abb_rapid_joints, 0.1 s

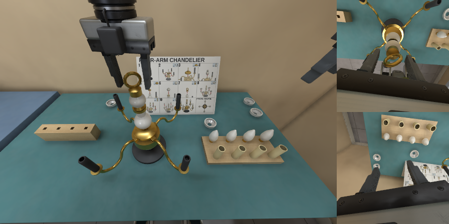R joints 150 71 -118 112 -73 105 19, 364 -352 356, 20 -8 -98, -32 94 -14, 64. L joints 117 30 -86 105 -62 101 -110, 363 84 330, -1 0 -100, -14 -99 0, 60. Torso joints 361. Base. Head 0 46. Camera 121 0 476, 70 0 -72, 0 -100 0
T_ROB_R: MoveAbsJ [150.4,71.4,-117.7,112.3,-72.8,105.2,18.5], vmax, fine, tool0;
T_ROB_R: g_MoveTo 64.4;
T_ROB_L: MoveAbsJ [117.1,30.3,-86.3,104.7,-62.1,100.5,-110.0], vmax, fine, tool0;
T_ROB_L: g_MoveTo 60.1;
Set_torso [361.1];
Set_base [0.0,0.0,0.0];
Set_head [-0.1,45.8];

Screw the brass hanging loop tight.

T_ROB_R: MoveAbsJ [150.4,71.4,-117.7,112.4,-72.8,105.2,18.5], vmax, fine, tool0;
T_ROB_L: MoveAbsJ [120.6,30.5,-90.4,104.8,-60.1,97.6,-83.6], vmax, fine, tool0;
Set_base [-0.2,0.0,0.0];
Set_head [0.0,45.7];
